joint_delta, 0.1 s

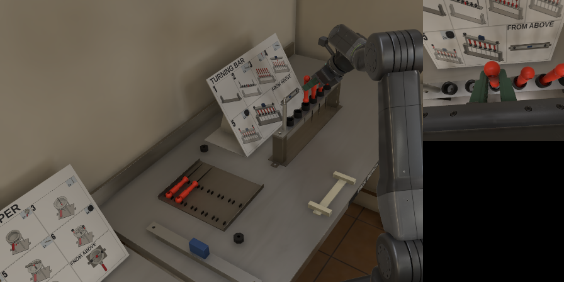R joints 9 41 58 40 55 115, 752 -40 208, 53 45 -72, 64 -76 0, 16. Torso joints 405. Base. Camera -460 473 962, 80 -11 -59, -20 -98 -9

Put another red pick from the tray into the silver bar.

R500511512510483483493 B500500500
